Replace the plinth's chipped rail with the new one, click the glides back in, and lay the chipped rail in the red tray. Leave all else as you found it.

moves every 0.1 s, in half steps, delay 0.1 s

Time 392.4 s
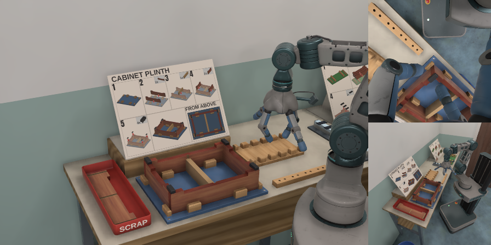C525 R571667577500600499409499458038t500472657i624500638m500528657r376500638e639595553

done
